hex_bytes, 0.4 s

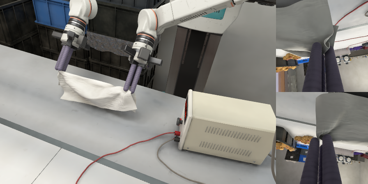R -247 445 681, -27 71 -65, 69 61 38, 9. L 4 445 580, -26 71 -66, 93 0 -37, 9. Camera 569, 5 62 79, 100 -8 0

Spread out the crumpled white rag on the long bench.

74D6D89BF8087F680EF636B58029B5800800800F72
